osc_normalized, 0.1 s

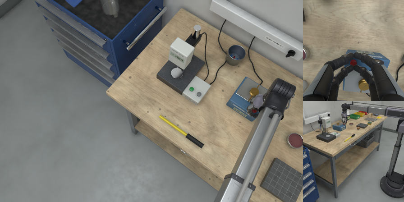R 153 -931 1010, 0 -1 -100, 99 15 0, 0, tips 18 -6 147, 18 8 147, -18 7 148, -18 -7 148. Camera 304 -351 2097, 22 -29 -93, -79 -61 0

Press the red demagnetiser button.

[0.000, 0.000, -0.015, 0.000, 0.000, 0.000, 1.00, -0.003, 0.025, -0.011, 0.000, -0.028, -0.017, 0.000, -0.035, -0.018, 0.000, 0.035, -0.019]
